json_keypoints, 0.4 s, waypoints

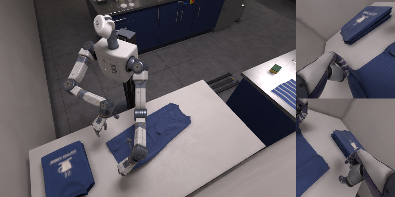R 526 161 127, 9 -1 -100, 99 -12 9, 29, tips 15 16 124, 15 77 126, 7 43 74, -10 41 66, -21 39 60. L 653 425 94, 4 -3 -100, -87 49 -5, 0, tips 16 -43 122, 21 -56 125, 5 -55 124, -13 -52 122, -28 -53 109. Base. Camera 790 669 1183, -52 -27 -81, -47 88 0
{"right": {"points": [515.8, 162.0, 246.9, 502.2, 164.0, 125.2, 550.4, 158.1, 129.5], "thumb": [14.6, 16.5, 124.2], "index": [15.1, 77.3, 125.6], "middle": [6.6, 43.2, 74.4], "ring": [-9.9, 40.5, 65.5], "little": [-21.4, 38.7, 60.0]}, "left": {"points": [648.2, 428.7, 214.2, 644.5, 430.2, 93.9, 661.9, 420.3, 94.9], "thumb": [15.9, -43.0, 122.4], "index": [21.3, -56.4, 125.3], "middle": [4.5, -54.6, 124.3], "ring": [-12.6, -51.8, 121.9], "little": [-27.6, -53.5, 109.2]}, "base": [0.0, 0.0, 0.000]}

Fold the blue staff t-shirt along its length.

{"right": {"points": [516.2, 163.0, 246.6, 502.2, 164.7, 124.9, 550.7, 158.8, 129.1], "thumb": [14.9, 17.9, 124.3], "index": [15.2, 77.5, 125.6], "middle": [6.6, 43.6, 73.7], "ring": [-9.9, 40.5, 65.7], "little": [-21.2, 38.7, 60.0]}, "left": {"points": [636.2, 402.5, 203.2, 633.2, 404.3, 82.9, 650.6, 394.4, 84.0], "thumb": [16.0, -51.2, 119.2], "index": [20.9, -51.4, 123.2], "middle": [4.2, -53.1, 123.7], "ring": [-12.6, -52.1, 121.9], "little": [-27.5, -53.8, 109.2]}}
